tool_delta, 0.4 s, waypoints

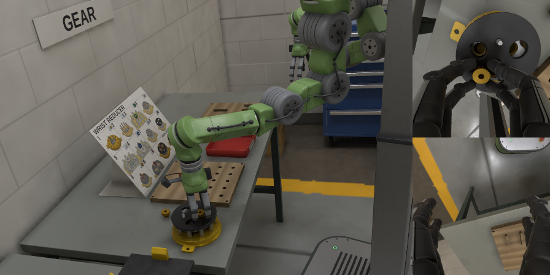R 361 616 1798, 0 100 0, -54 0 -84, 126, tips 18 -74 147, 18 74 147, -18 74 147, -18 -74 147. L -114 695 938, 0 100 0, -20 0 98, 15, tips 18 15 146, 18 -15 146, -18 -15 147, -18 15 147. Base. Camera 761, -6 44 90, 99 14 0

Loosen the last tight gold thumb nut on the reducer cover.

R500500500500500500500 L500500501500500501493t500495500i500504500m500505500r500495500 B500500500
